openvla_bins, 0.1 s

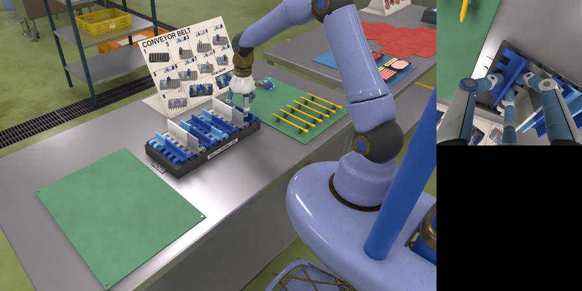R 86 -123 1215, 3 78 63, -72 45 -52, 24, tips 0 -21 147, 17 11 146, -15 10 146. Base. Camera 725, 0 -78 -62

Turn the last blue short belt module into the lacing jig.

128 128 128 128 128 128 47 128 128 128 128 128 128 128 128 128 128 128 128
